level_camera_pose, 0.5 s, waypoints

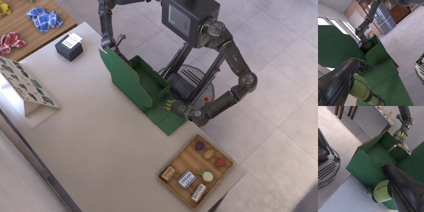R -177 1709 1223, -2 100 -2, 78 1 -63, 2, tips 16 40 122, 16 58 124, 3 56 124, -12 55 120, -27 56 108. L 105 1675 939, -30 93 23, 68 38 -63, 96, tips 19 8 124, 21 -102 125, 4 -103 125, -13 -103 122, -28 -101 103. Base. Camera 2506, 1 87 50, 100 -1 0
R456927556498600498578501437002t500500500i500500500m500500500r500500500l500500500 L526919485470593523568538437096t500500500i500500500m500500500r500500500l500500500 B500500500

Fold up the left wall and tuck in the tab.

R456927556499600498577499436000t505537477i503477489m501491495r500497499 Lt496500500m500499500 B501500500
